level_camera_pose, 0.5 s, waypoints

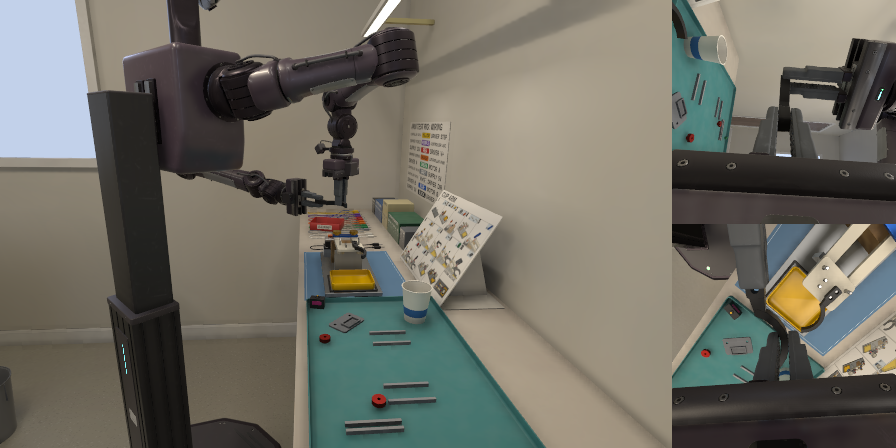R 17 211 1050, 0 100 0, 63 0 78, 9. L -49 219 1078, 74 0 -67, 0 -100 0, 12. Base. Camera 1349, 0 26 97, 100 -2 0
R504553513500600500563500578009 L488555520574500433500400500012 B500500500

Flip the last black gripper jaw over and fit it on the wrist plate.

R504553513499600500563500578022 L488554519574500433499400500007
